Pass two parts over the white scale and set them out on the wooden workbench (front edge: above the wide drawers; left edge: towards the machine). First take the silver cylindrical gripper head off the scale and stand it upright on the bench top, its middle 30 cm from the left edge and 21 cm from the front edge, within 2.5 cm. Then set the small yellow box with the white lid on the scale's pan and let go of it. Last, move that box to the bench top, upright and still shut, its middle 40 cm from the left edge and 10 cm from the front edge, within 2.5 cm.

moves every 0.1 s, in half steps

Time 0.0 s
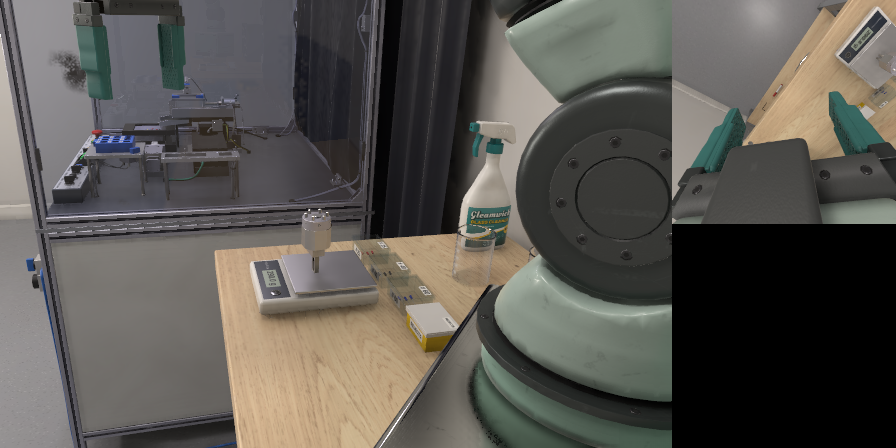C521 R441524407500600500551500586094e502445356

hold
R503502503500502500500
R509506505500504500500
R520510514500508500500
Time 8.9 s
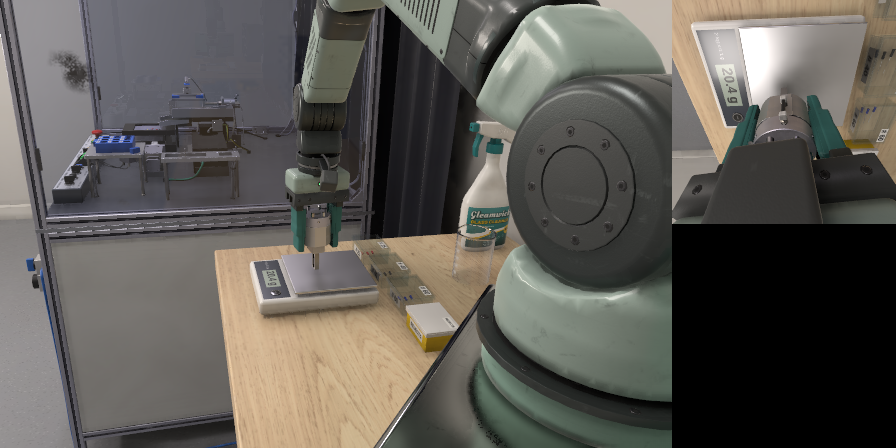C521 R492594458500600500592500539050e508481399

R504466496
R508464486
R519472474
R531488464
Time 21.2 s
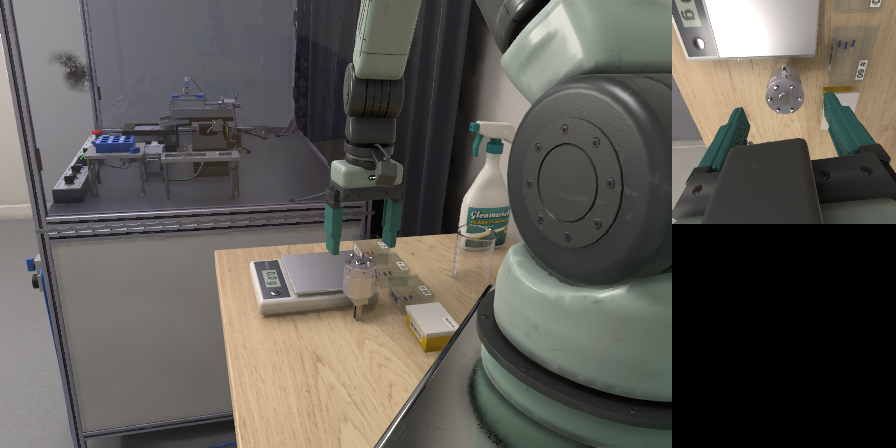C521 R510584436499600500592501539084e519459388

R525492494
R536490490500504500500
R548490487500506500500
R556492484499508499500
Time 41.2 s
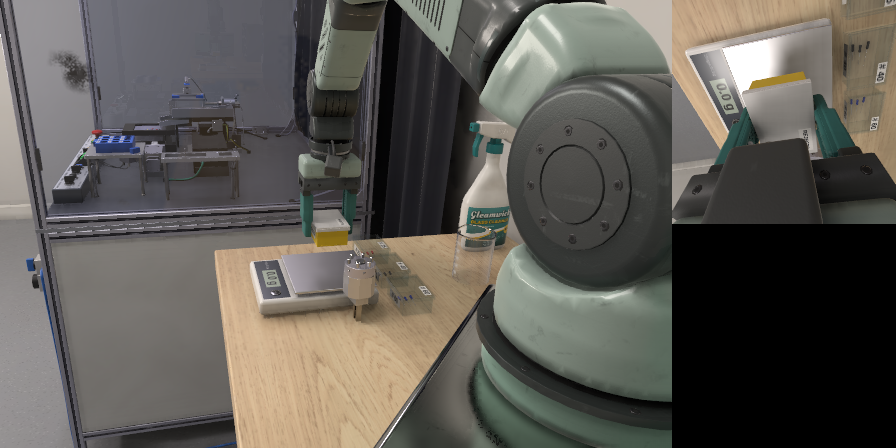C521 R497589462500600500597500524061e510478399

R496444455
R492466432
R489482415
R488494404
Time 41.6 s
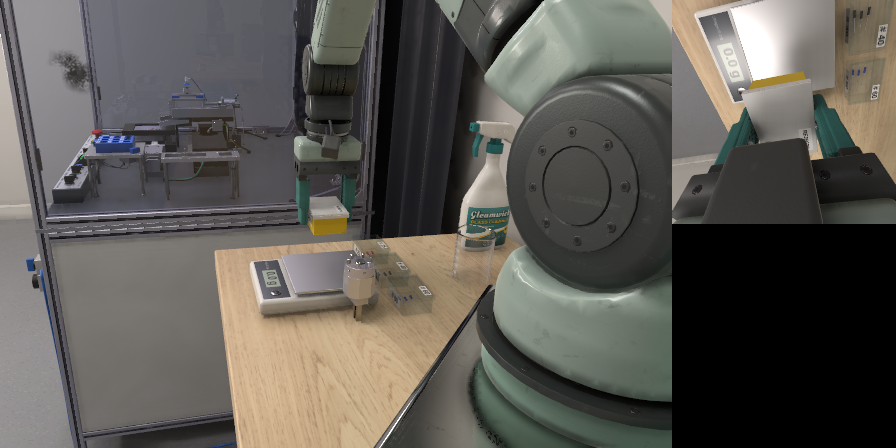C521 R495579449500600500597500524061e510466390

R488498401
R487500400
R487502400
R487502400
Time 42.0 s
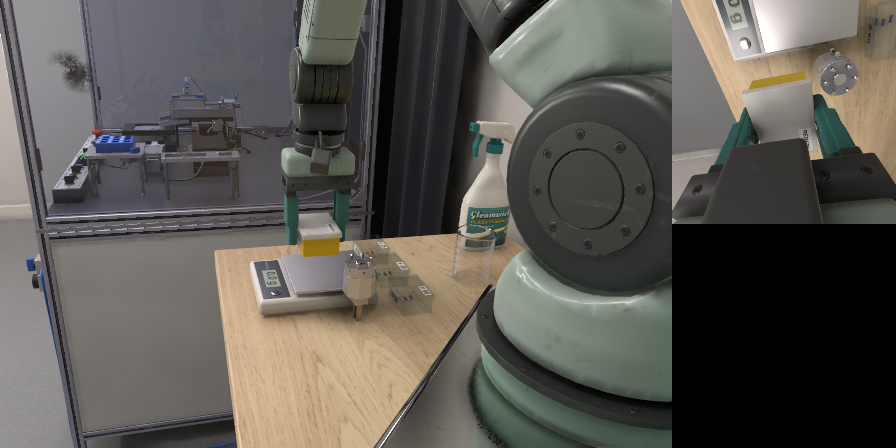C521 R492579428500600500597500524061e507456379

R490504406
R492524413
R493546428
R496566452499498499500
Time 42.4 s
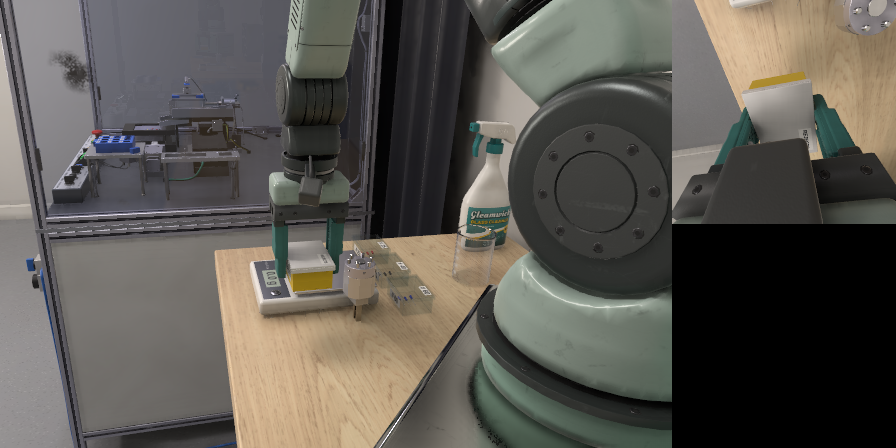C521 R490584410500600500597500524061e504453374

R496574477
R500574494
R501568501
R500562503
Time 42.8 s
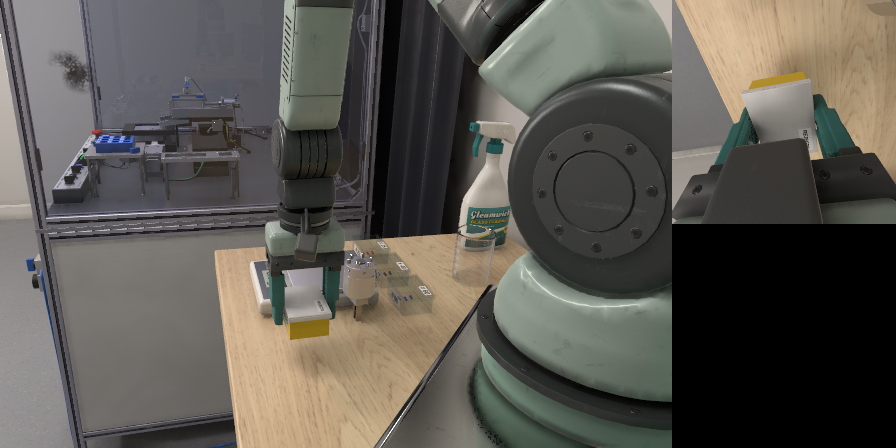C521 R490599407500600500597500525061e500464382

R499556501
R499550501
R499540501
R500528500
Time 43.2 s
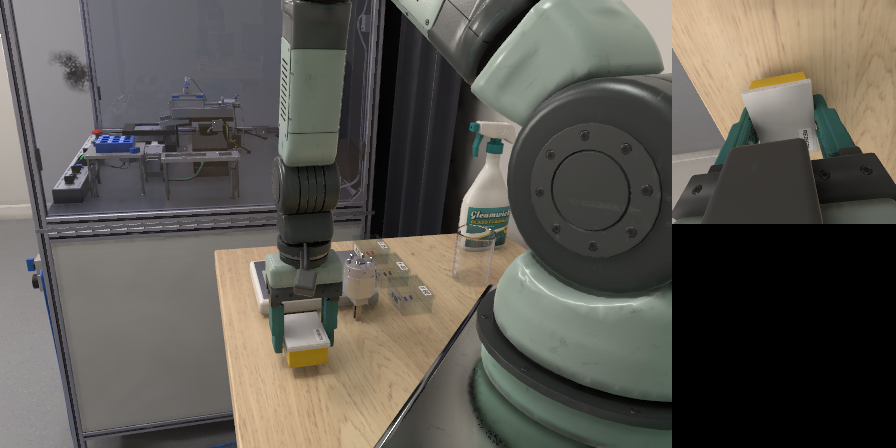C521 R489609408500600500597500525061e498472388

R500516500
R500508500
hold
hold
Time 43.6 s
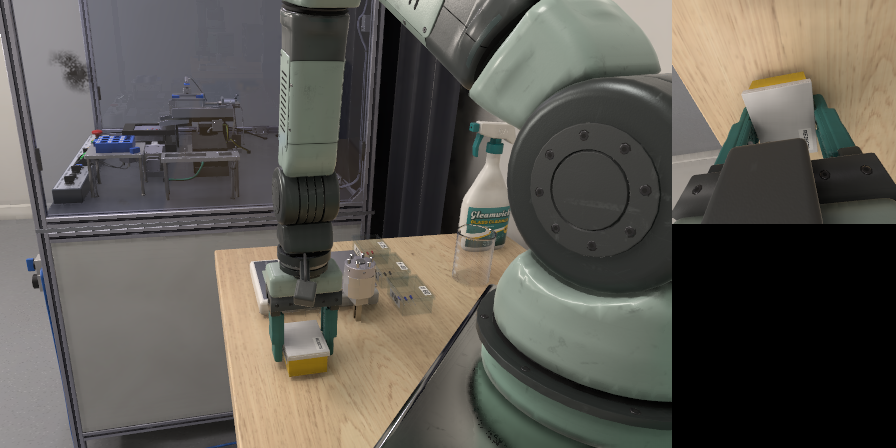C521 R489612408500600500597500525061e497474389

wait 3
R500500500
R500502500
hold
R500502500
R500502500
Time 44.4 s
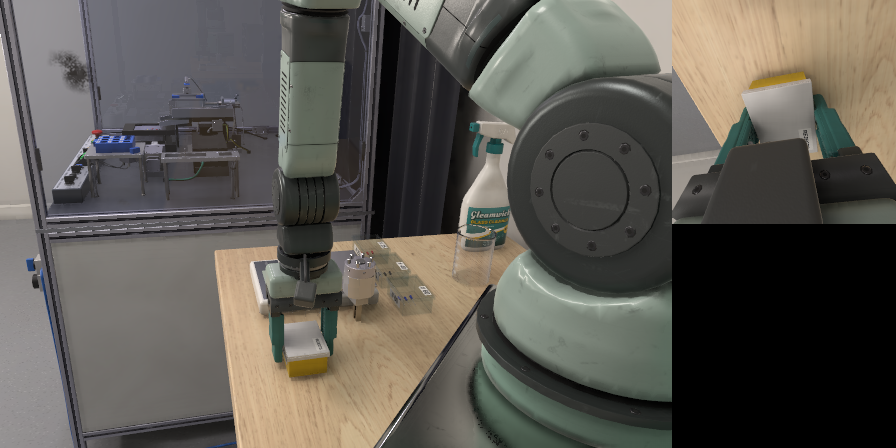C521 R489613407500600500597500525061e497475389

R500504500
hold
R500502500
R500502500
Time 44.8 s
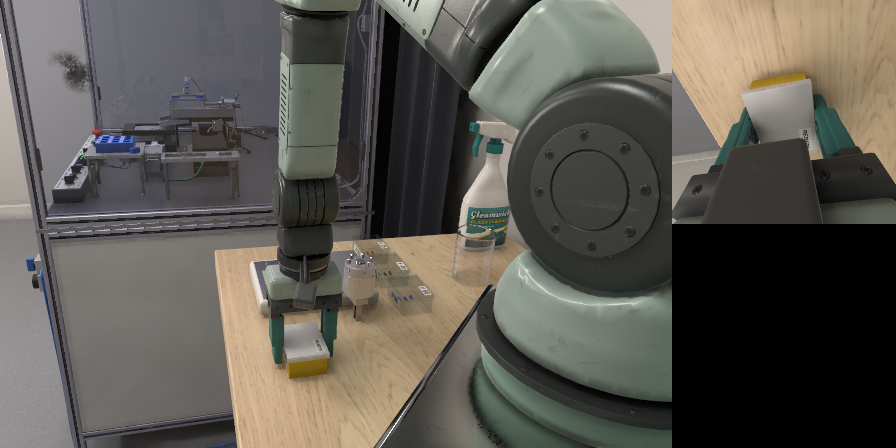C521 R489613408500600500597500525061e497475390

R500504500
hold
R500502500
R500500500
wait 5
R500500500500500500534
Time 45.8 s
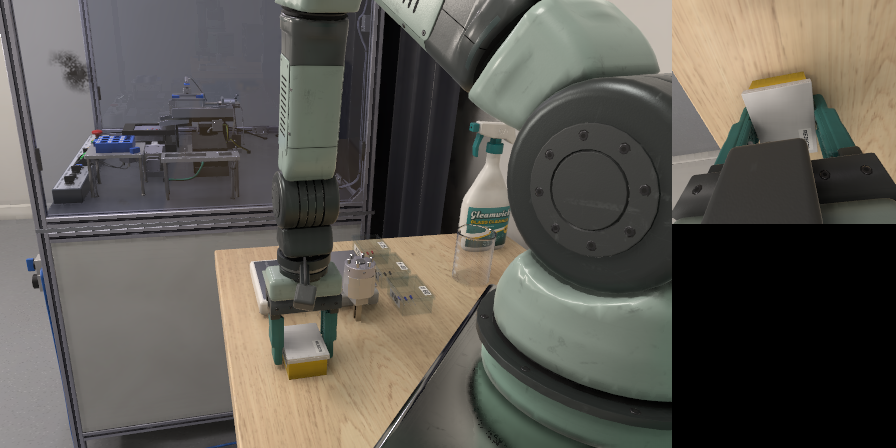C521 R489613408500600500597500525061e497475390

hold
hold
hold
hold
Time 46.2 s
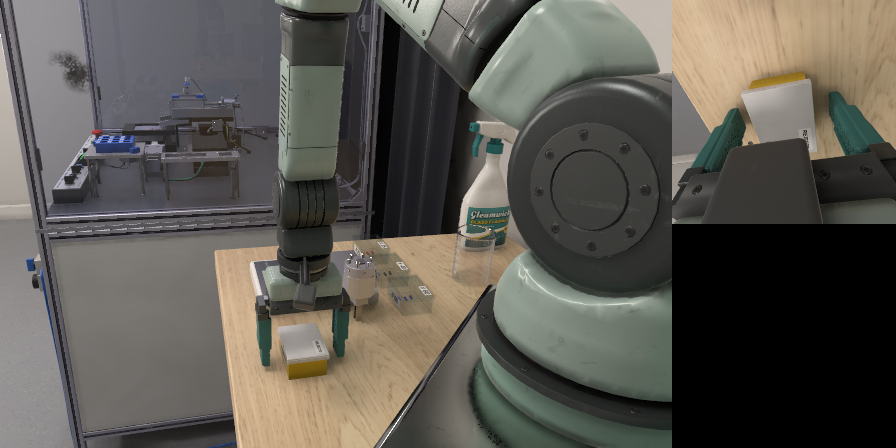C521 R489613408500600500597500525094e497475390

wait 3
R500498500
R500490500
R500480500
R500466500
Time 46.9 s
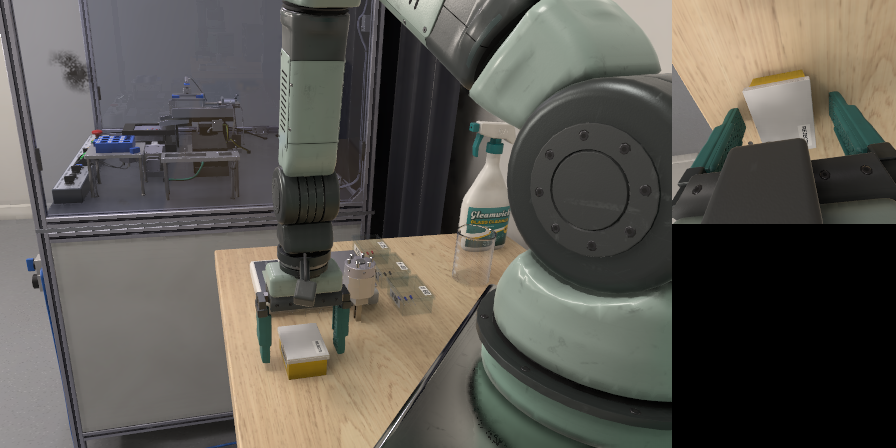C521 R489611408500600500597500525094e498474389

R500452500
R499438499
R499428499
R500418497
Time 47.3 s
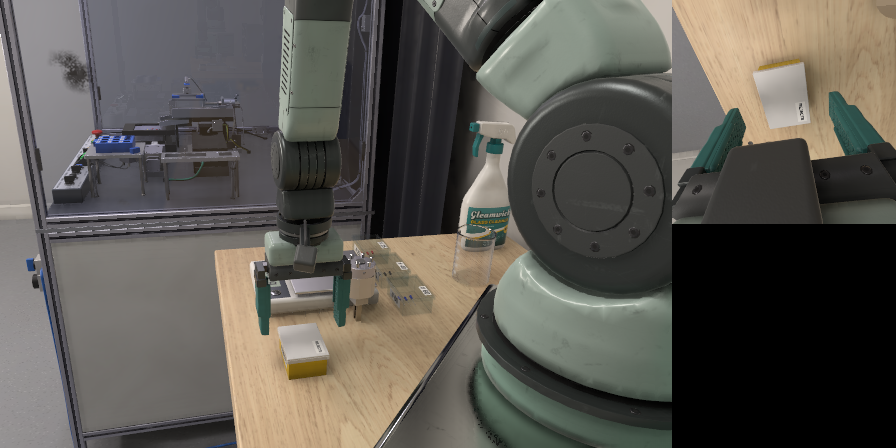C521 R489601407500600500597500525094e500463382

R503412497500500500500
R500406500
R497404500
R499408501
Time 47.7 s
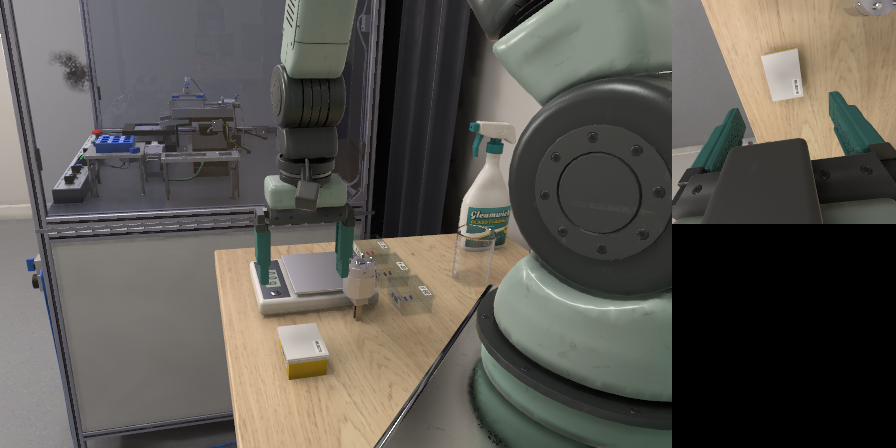C521 R489579407500600500597500525094e505450369

R500412503
R499418501
R499428501
R499438501
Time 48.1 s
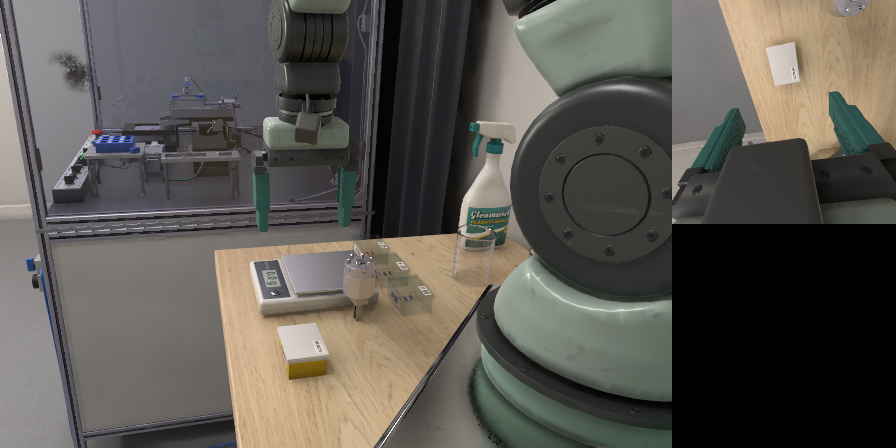C521 R489562407500600500597500525094e511441359

R501446501
R501462499
R501478499
R500490500
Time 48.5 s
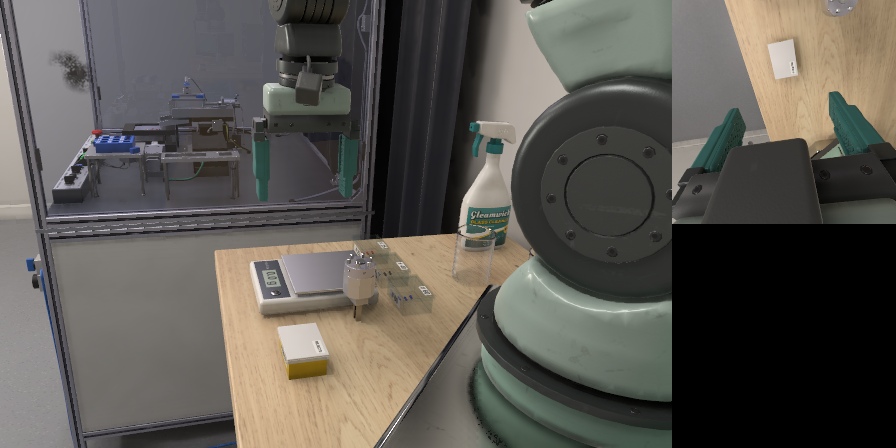C521 R489553407500600500597500525094e515438354

hold
hold
hold
hold
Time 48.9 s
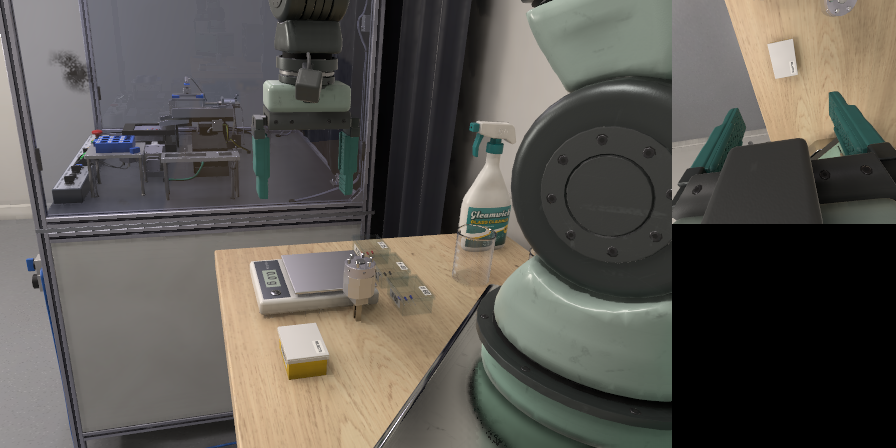C521 R489553407500600500597500525094e515438354

hold
hold
hold
hold
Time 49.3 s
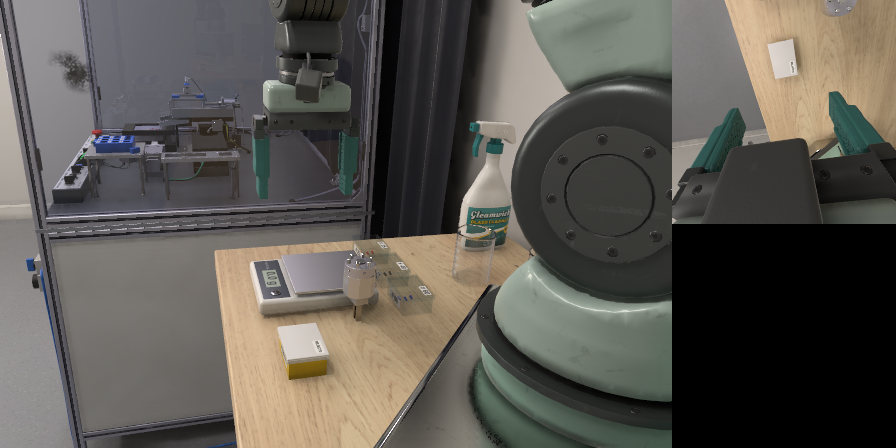C521 R489553407500600500597500525094e515438354

done
